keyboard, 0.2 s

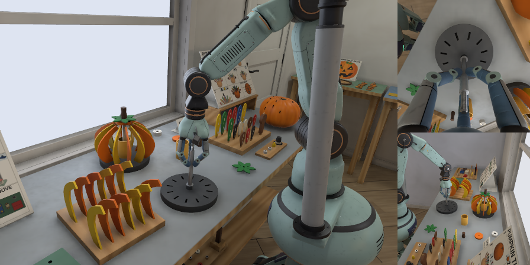R 11 440 786, 1 100 0, -91 1 42, 9, tips 0 -12 146, 12 6 146, -10 6 147. Base. Camera 564, 3 40 92, 100 -8 0

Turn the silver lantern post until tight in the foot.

> a1 e24 x9 index -1 1 0 middle 0 -1 -1
